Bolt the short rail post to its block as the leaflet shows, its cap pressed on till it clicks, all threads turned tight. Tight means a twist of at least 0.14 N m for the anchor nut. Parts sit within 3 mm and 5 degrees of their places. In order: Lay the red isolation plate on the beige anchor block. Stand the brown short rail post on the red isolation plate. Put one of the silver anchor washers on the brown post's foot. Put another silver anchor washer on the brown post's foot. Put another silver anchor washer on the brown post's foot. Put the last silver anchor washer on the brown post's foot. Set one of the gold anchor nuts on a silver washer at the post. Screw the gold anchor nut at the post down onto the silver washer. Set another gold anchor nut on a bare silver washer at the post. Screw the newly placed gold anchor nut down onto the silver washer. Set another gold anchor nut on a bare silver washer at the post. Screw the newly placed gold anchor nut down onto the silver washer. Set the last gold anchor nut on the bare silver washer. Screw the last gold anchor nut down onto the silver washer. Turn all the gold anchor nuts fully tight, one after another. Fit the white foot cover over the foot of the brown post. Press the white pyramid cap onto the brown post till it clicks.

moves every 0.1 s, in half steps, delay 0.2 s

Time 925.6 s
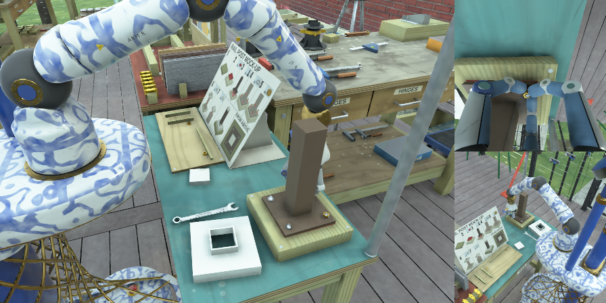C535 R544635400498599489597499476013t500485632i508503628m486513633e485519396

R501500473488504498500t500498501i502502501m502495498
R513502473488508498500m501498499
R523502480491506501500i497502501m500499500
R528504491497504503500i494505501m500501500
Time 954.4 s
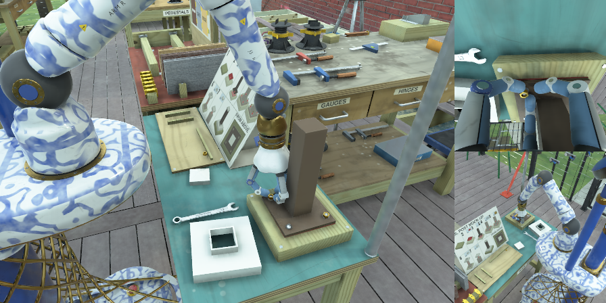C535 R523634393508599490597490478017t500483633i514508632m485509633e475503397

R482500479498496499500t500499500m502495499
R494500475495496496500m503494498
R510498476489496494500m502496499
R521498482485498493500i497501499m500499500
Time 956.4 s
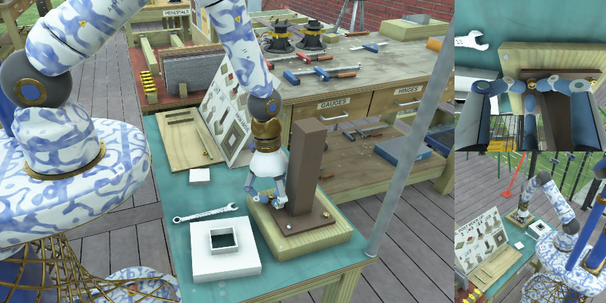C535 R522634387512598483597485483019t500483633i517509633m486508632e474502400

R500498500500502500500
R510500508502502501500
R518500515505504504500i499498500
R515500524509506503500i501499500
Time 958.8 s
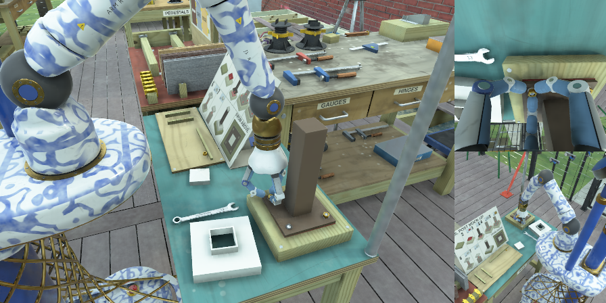C535 R519634392507599490597491479019t500484632i514508632m484511634e475502396

R521500482485498493500i496500499m500499500
R527500494i493500498
R525500508500504500500i493500498
R516500520509508503500i497500499m500501500
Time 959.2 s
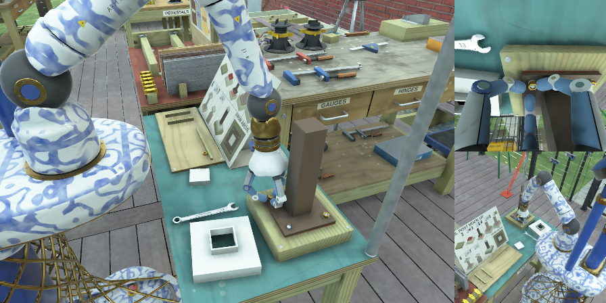C535 R522634388512598483597485483019t500483633i517509633m486508632e474502400

R507502530513508504500i500500501
R496502530511504504500t500504499i501500501
R483502520507500504500t500506498
R474500502503496503500t500503499i501500500
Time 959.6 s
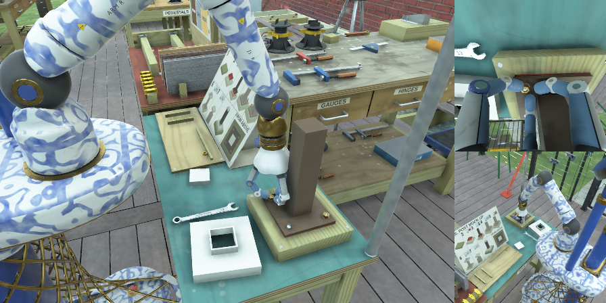C535 R523634392508599489597489477018t500481634i513509633m486508632e475503397

R472500491499496502500t500500499
R479500480496496499500t500499500m501495499
R492500474493496496500m502494499
R511500474489498494500m501496499
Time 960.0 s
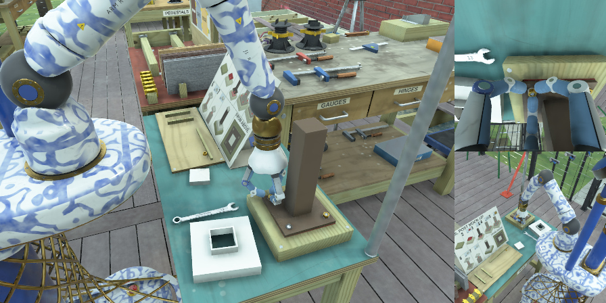C535 R519634392507599490597491479019t500484632i514509633m485512633e475501396

R521500480487498494500m500499500
R528500492492500497500i493500498
R525500508500504500500i493500498
R516500522508508503500i497499499
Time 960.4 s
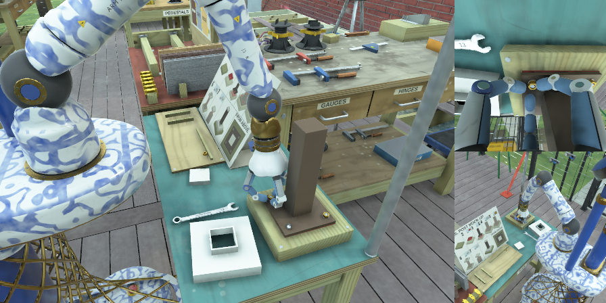C535 R522634388512598484597486483018t500484632i518509634m486508632e474502400

R506500532512508502500i500499500
R496502530511504504500i501500500
R484502518507500504500t500505498
R473500504503496503500
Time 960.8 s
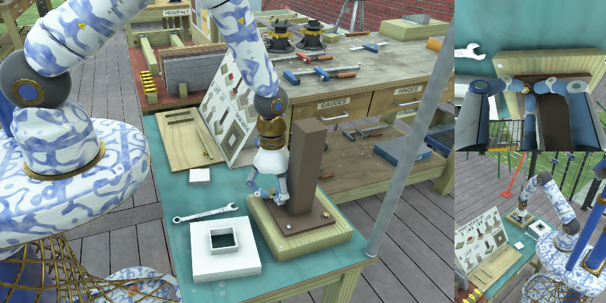C535 R523634392509599489597489477018t500481633i513508632m486508632e475503398

R472500491t500501500
R480500479498496499500t500499500m501495498
R492500472494496498500m502494498
R510500476489496494500m500496499
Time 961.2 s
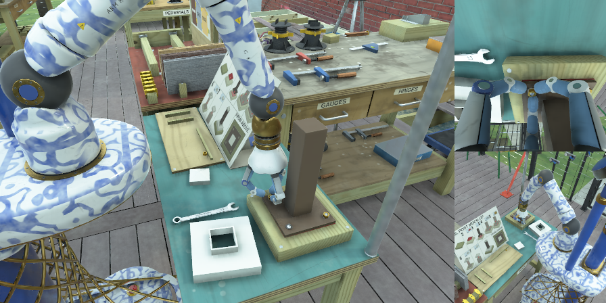C535 R519634392508599490597491479018t500484632i514508632m485513634e474501396

R521500480485498493500m499499500
R526500492491502495500i494500499
R525500508500504500500
R516500522508506503500
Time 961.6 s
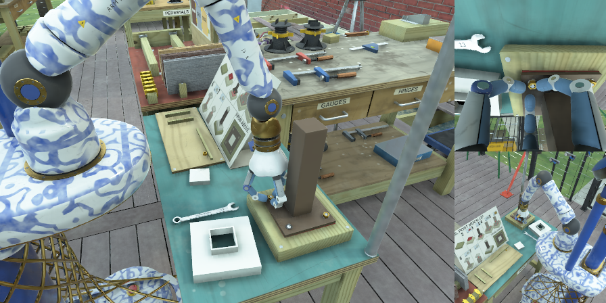C535 R522634388512598483597486483019t500483632i517509633m486508632e474502400

R508502532511508504500t500502500i500499500
R497502535511504504500t500504499i501500500
R484502524509500505500t500505499
R474500502505498504500
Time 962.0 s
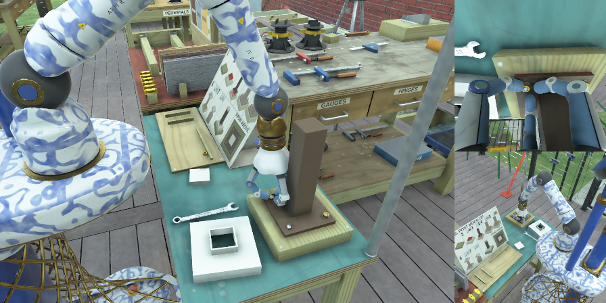C535 R523634392509599488597489478019t500481634i514508633m485508632e475503398

R472500489501496503500t500501500
R480500479496496499500t500499500m501495499
R492500472493496496500m502494499
R510498476489496494500m501497499
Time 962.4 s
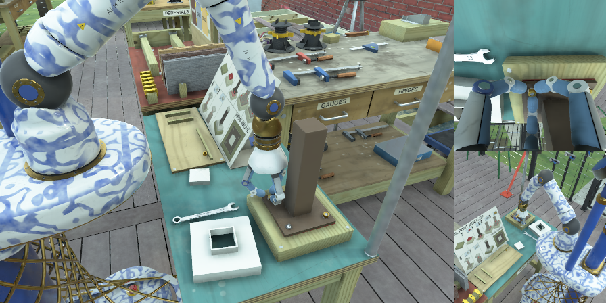C535 R519634392507599490598491480018t500485633i514508633m485512633e475502396

R521500480487498494500m500499500
R527500494i494500498
R525502508500504500500i494499498
R516500520508508503500
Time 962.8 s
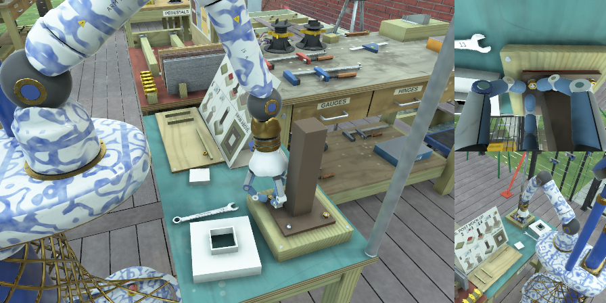C535 R522634388511598484597486483019t500483633i517509633m486508632e474502400

R508500532512508502500i499500500
R499502535511504504500t500504499i501500501e504498476
R482504522509500505500t500506498
R472500501505498504500t500503499i501500500
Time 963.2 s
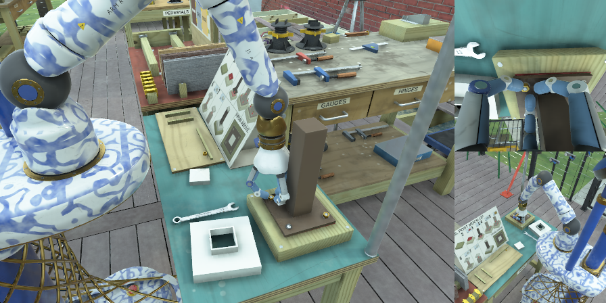C535 R523634392509599488597488478018t500481634i513508632m486508633e475503398

R470500490501496503500t500500499
R480500479496496499500t500499500
R490500472492498497500m499490498
R510498476489498494500
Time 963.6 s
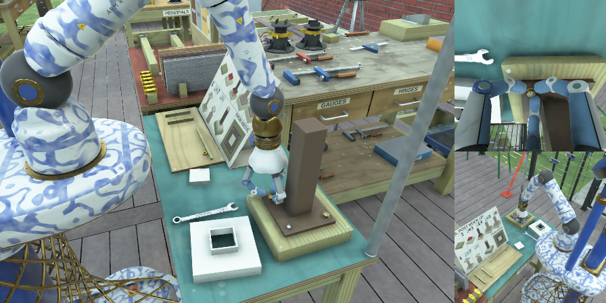C535 R519634392507599491597491480019t500484632i514508632m486514634e475501395

R521500480487498494500m500499499
R518500485489498494500i494502499m500501500
Ri492503499
R501500496i493502498
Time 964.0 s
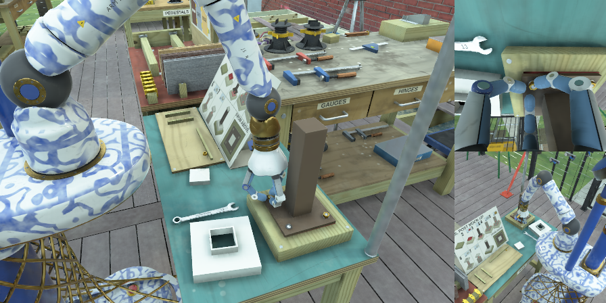C535 R521634388512598484597486483019t500484632i519506633m486507632e474501399

hold
R502500501i496501499
R510500508502502501500i501499500
R518500515506504502500i503499501
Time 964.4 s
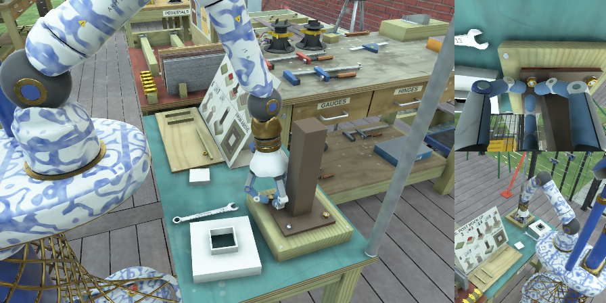C535 R522634387512598482597485483016t500484632i512510632m486508632e474502401

R516502522509506503500i503499501
R508502532514508502500
R498502537513504504500t500504499
R487502527509500505500
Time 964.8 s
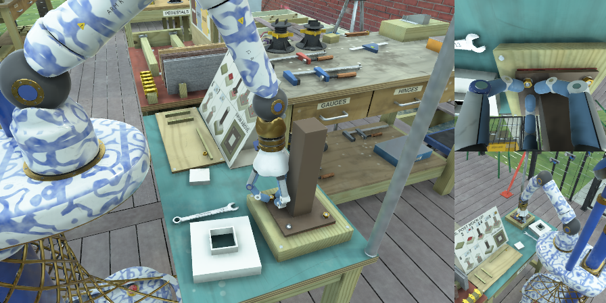C535 R523634389510598486597488479019t500480634i514508632m486508632e475503398

R474502502503498503500
R470500488
R481500481498496499500t500499500m502495499
R494500475494496498500m502494499
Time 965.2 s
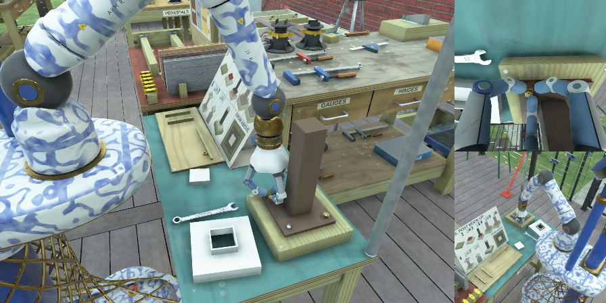C535 R520634392508599491597491479019t500484633i514508633m484513633e475501396

R510498476489496494500m501498499
R521498480485498493500
R528500492i494501498m500501500
R525502506500504500500i493501498
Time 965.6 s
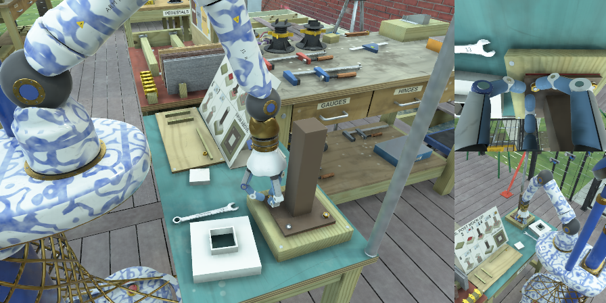C535 R520634389511598486598487482020t500483633i520507634m486508632e474501397

R516500520508506503500i497500499
R508500532512508502500t500503499i499500500
R499502535512504502500t500505498i501500500
R488502536511500504500t500506497
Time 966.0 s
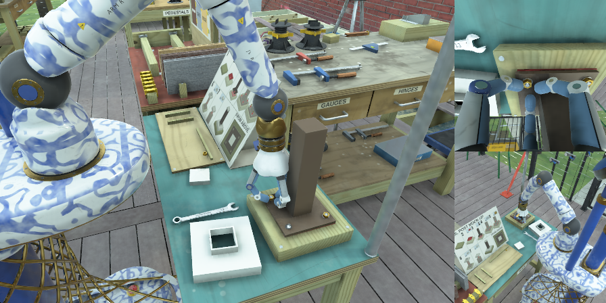C535 R523634388509599485597488479019t500479635i513509632m486508632e475503398

R480500529510500503500i501500500
R473500493503500503500t500501499
R480500479498498499500t500499500
R494500475495496496500m503494498
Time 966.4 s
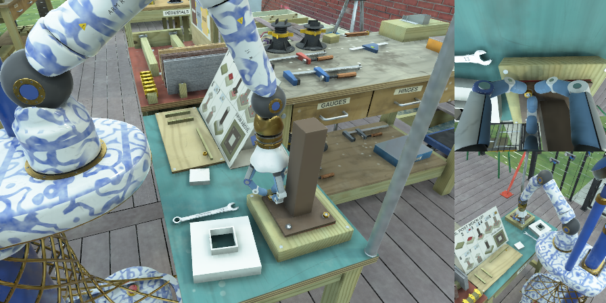C535 R520634393507599490597491479019t500485632i514509632m484514634e475502396

R512498477489496494500m501498499
R521498480487498494500m500499500
R527500494i494500498
R525502508500504500500i494500498
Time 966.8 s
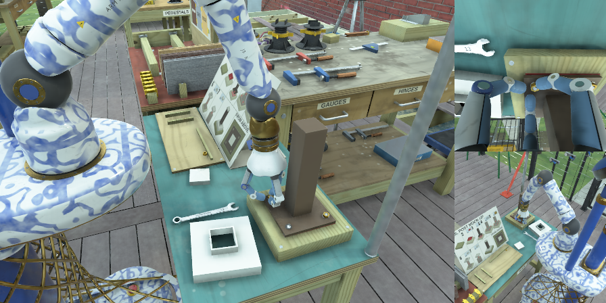C535 R520634389511598486598487483020t500484632i520508634m486508632e474501398

R516500522508508503500i498500499
R509500530512508502500t500503499
R499500535512504502500t500505498i501500500
R488500536509500503500t500506497
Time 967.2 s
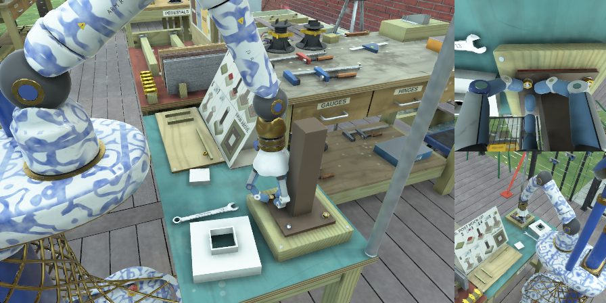C535 R523634389509599486597488479019t500479635i514508632m486508632e475503399

R477502513505500504500
R472502489503498503500t500501500
R480500479498498499500t500499501
R494500475495496496500m503494498
